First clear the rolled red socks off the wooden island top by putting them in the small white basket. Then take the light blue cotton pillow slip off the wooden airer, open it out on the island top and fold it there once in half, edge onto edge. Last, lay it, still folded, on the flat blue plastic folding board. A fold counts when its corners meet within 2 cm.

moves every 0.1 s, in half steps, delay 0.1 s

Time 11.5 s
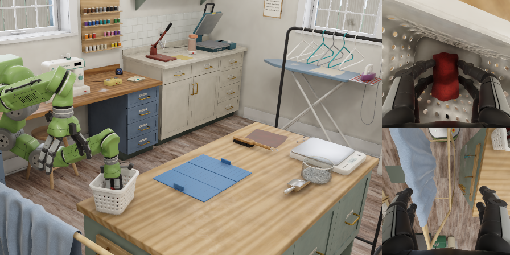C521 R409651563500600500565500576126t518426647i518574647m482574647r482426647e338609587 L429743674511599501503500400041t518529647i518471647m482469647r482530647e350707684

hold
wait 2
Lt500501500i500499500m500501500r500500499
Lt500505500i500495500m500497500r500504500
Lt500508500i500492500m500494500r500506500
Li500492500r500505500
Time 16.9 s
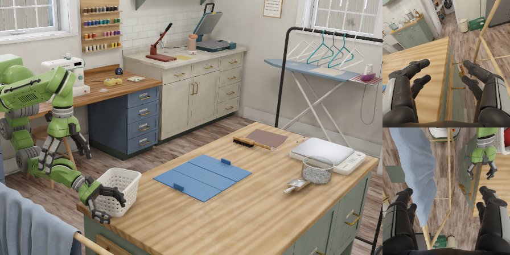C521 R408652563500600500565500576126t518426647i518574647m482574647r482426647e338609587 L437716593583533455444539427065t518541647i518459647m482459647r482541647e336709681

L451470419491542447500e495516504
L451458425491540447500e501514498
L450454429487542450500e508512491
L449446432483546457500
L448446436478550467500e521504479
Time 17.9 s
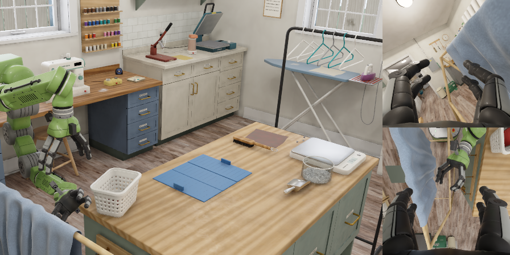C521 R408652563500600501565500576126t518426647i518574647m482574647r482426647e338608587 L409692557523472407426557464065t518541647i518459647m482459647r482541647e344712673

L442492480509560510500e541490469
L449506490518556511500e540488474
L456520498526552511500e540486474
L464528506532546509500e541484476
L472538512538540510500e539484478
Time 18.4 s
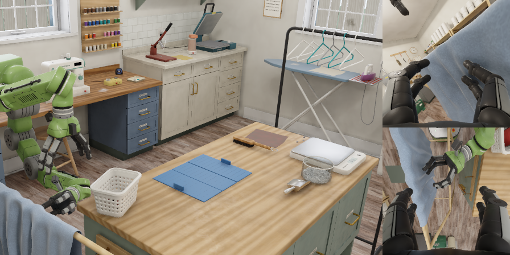C521 R408652563500600500565500576126t518426647i518574647m482574647r482426647e338609587 L394694554478484404414550511066t518541647i518459647m482459647r482541647e353709667

L480542518541534511500e538484480
L488544524544528508500e536484481
L494544531544524508500e535482484
L501546533543518506500e533482484
L508544535543514504500e531484487
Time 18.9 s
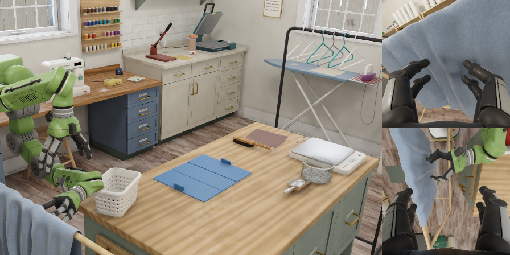C521 R409652563500600500565500576126t518426647i518574647m482574647r482426647e338609587 L390706560454515413418531548066t518541647i518459647m482459647r482541647e360706664

L510540535542510502500e530484487
L513536536538506503500e526484488
L514532533534504502500e522486491
L513528531531504499500e522488491
L514522527527502498500e519488492
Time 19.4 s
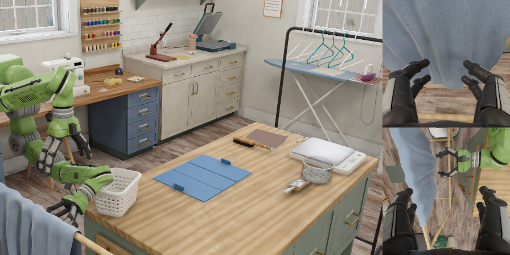C521 R409652563500600500565500576126t518426647i518574647m482574647r482426647e338609587 L393717569448541425421510561066t518541647i518459647m482459647r482541647e365703662

L511518524523500500500e517490493
L508514521517500501500e513492494
L506510515513500500500e511494495
L502504508508500498500
L499500502
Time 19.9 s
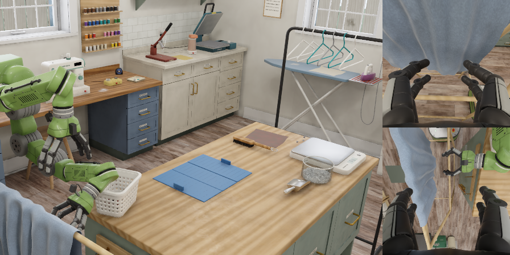C521 R409652563500600500565500576126t518426647i518574647m482574647r482426647e338609587 L397722574447552433421500562066t518541647i518459647m482459647r482541647e368701661

hold
hold
L496502499t500505500i500495500m500496500r500504500
L493508496t500510500i500490500m500490500r500510500
L490516493t500515500i500485500m500485500r500515500
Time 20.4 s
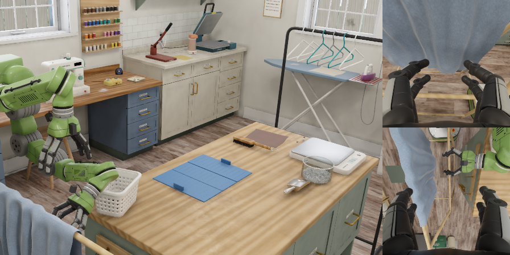C521 R409652563500600500565500576126t518426647i518574647m482574647r482426647e338609587 L396723574448553433421500562074t518545647i518455647m482456647r482545647e367702661

L486520487t500517500i500482500m500482500r500518500
L483526486t500516500i500484500m500484500r500516500
L483530484m500489499
L482532482t500505499m500495499
L480532483
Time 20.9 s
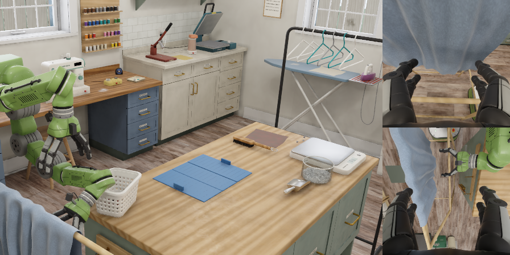C521 R409652563500600500565500576126t518426647i518574647m482574647r482426647e338609587 L393730570447553433422500562114t518566647i518435647m482435647r482565647e365705660

L480532483
L483532484
L483530484500500500500
L481530485
L480530483
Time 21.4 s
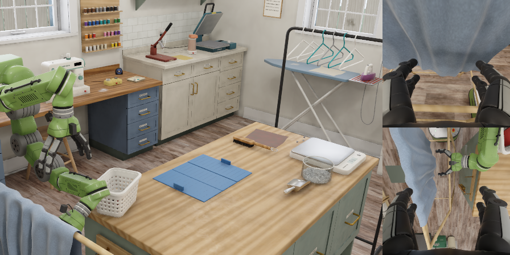C521 R409652563500600500565500576126t518426647i518574647m482574647r482426647e338609587 L389739566447553434422500562115t518566646i518435647m482435646r482565647e364707659

L480530481
L479526477
L478524475
L475524472
L475522472
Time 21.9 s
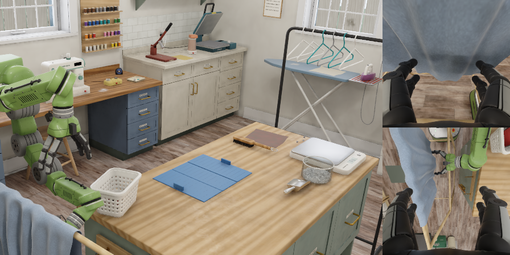C521 R409652563500600500565500576126t518426647i518574647m482574647r482426647e338609587 L384746560447553434422500562115t518566646i518435647m482435646r482565647e362709656

L474522470
L475522472
L476522474
L481516477
L485512484
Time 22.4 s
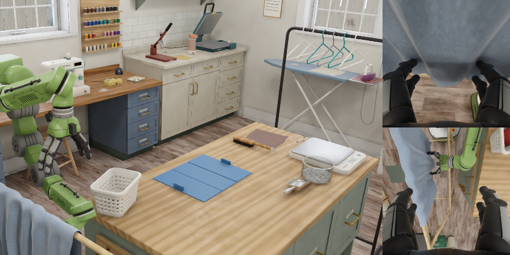C521 R408652563500600500565500576126t518426647i518574647m482574647r482426647e338609587 L378752552447553434422500562115t518566646i518435647m482435646r482565647e361710652

L489506491
hold
hold
hold
hold
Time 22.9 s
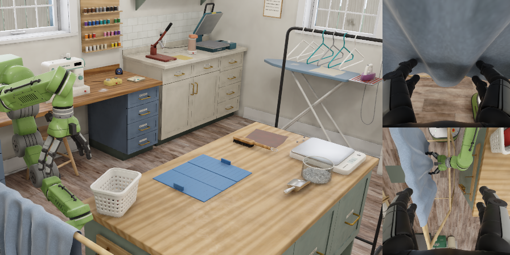C521 R408651563500600501565500576126t518426647i518574647m482574647r482426647e338609587 L377753551447553433422500562115t518566646i518435647m482435646r482565647e360710652

hold
L499498502
hold
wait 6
Lt500493500i500504499m500505500r500496499
hold
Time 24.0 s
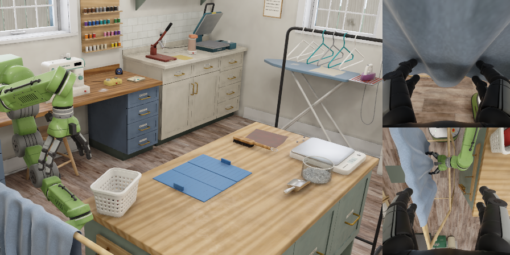C521 R408652563500600501565500576126t518426647i518574647m482574647r482426647e338609587 L377753551447553433422500562115t518566646i518435647m482435646r482565647e360710652

Lm500505500
Li500505500m500505500r500495500
Li500506500m500506500r500494500
Lt500499500i500506500m500506500r500494500
Lt500497500i500506500m500506500r500494500
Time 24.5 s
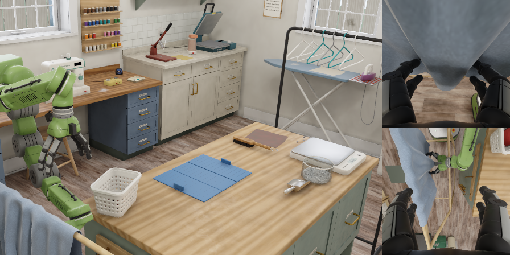C521 R408652563500600501565500576126t518426647i518574647m482574647r482426647e338609587 L377753551447553433422500562100t518559646i518443646m482443646r482557646e360710652

Li500506500m500506500r500494500
Lt500496500i500506500m500506500r500494500
Lt500496500i500506500m500506500r500494500
Lt500496500i500506500m500506500r500494500
Lt500496500i500506500m500506500r500494500
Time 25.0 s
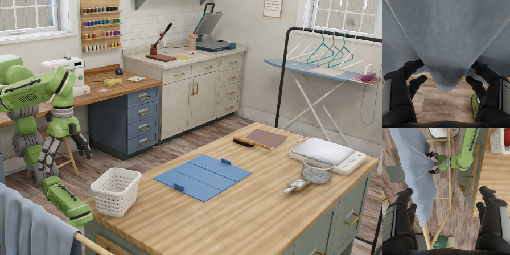C521 R408652563500600501565500576126t518426647i518574647m482574647r482426647e338609587 L377753551447553433422500562086t518554646i518451646m482452646r482549646e360710652

Lt500496500i500506500m500506500r500494500
Lt500495500i500506500m500505500r500495500
Lt500495500i500505500m500505500r500495500
Lt500495500i500505500m500505500r500495500
Lt500496500i500505500m500505500r500495500
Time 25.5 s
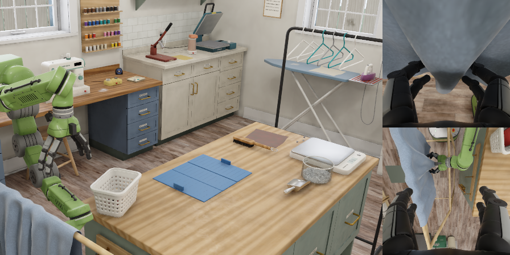C521 R408652563500600501565500576126t518426647i518574647m482574647r482426647e338609587 L377753551447553433422500562072t518547646i518459646m482460646r482541646e360710652

Lt500495500i500505500m500505500r500495500
Lt500495500i500505500m500505500r500495500
Lt500495500i500505500m500505500r500495500
Lt500495500i500505500m500505500r500495500
Lt500495500i500505500m500505500r500495500
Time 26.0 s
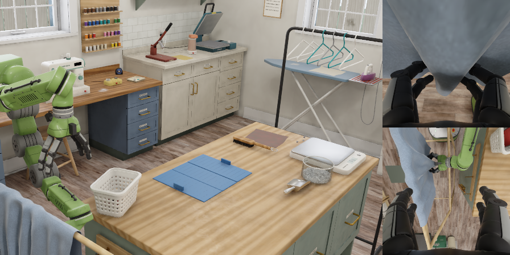C521 R408652563500600501565500576126t518426647i518574647m482574647r482426647e338609587 L377753551447553433422500562058t518540646i518466646m482466646r482534646e360710652

Lt500495500i500504500m500505500r500495500
Lt500495500i500505500m500505500r500495500
Lt500495500m500505500r500495500
Lt500495500i500505500m500505500r500495500
Lt500495500i500504500m500505500r500496500
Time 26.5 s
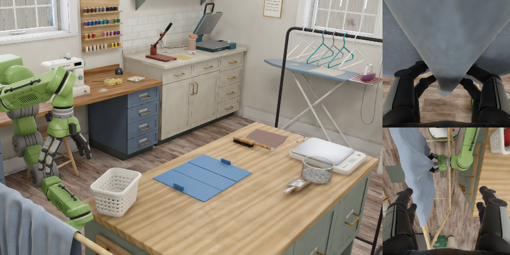C521 R408652563500600501565500576126t518426647i518574647m482574647r482426647e338609587 L377753551447553433422500562044t518532646i518472646m482474646r482527646e360710652

Lt500495500i500504500m500505500r500496500
Lt500495500i500504500m500505500r500496500
Lt500495500i500504500m500504500r500496500
Lt500496500i500504500m500505500r500496500
Lt500495500i500504500m500504500r500496500
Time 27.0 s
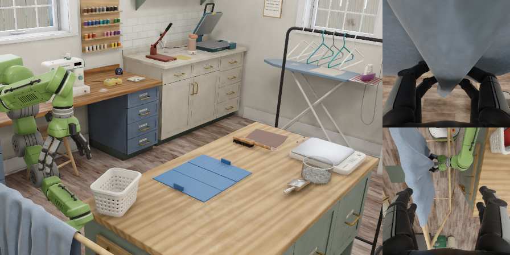C521 R408652563500600501565500576126t518426647i518574647m482574647r482426647e338609587 L377753551447553433422500562031t518525646i518478646m482480646r482521646e360710652

Lt500496500i500504500m500504500r500496500
Lt500496500i500504500m500505500r500496500
Lt500496500i500504500r500496500
Lt500496500i500504500m500505500r500496500
Lt500496500i500505500m500505500r500496500
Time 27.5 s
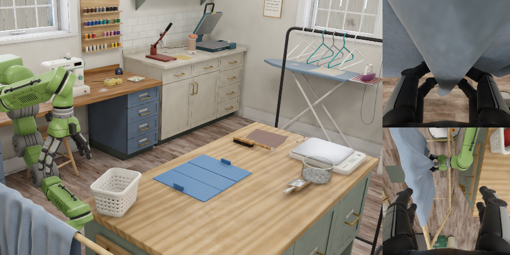C521 R408652563500600501565500576126t518426647i518574647m482574647r482426647e338609587 L377753551447553433422500562020t518519646i518483646m482486646r482516646e360710652

Lt500495500m500505500r500496500
Li500505500m500505500r500496500
Lt500495500i500505500m500505500r500496500
Lt500495500i500505500m500505500r500495500
Lt500495500i500505500m500505500r500495500
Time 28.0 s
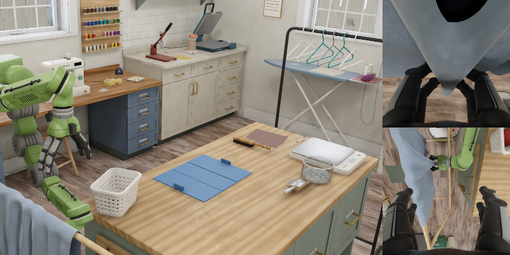C521 R408652563500600501565500576126t518426647i518574647m482574647r482426647e338609587 L377753551447553433422500562007t518512646i518489647m482492647r482511647e360710652

Lt500495500i500505500m500506499r500494499
Lt500495500i500505500m500507499r500493499
Lt500495500i500506500m500505499r500492499
Lt500493499i500507499m500504498r500496498
Lt500496499i500504499m500506498r500494498
